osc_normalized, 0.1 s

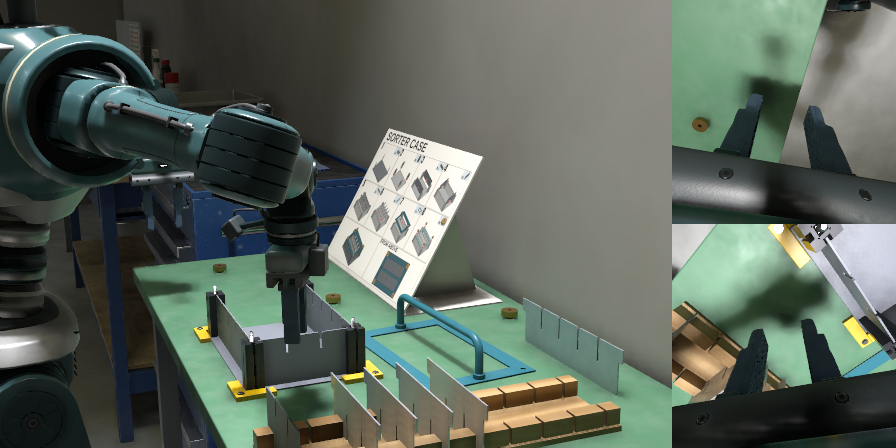R 285 -284 109, 0 0 -100, 61 79 0, 32. L 297 279 146, 0 0 -100, -99 17 0, 40. Base. Camera -229 -1357 529, 46 86 -23, 88 -48 -3

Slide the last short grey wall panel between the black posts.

[-0.041, -0.060, 0.005, 0.003, -0.007, -0.105, 0.41, 0.000, 0.000, 0.000, 0.000, 0.000, 0.000, 0.28, 0.000, 0.000, 0.000]
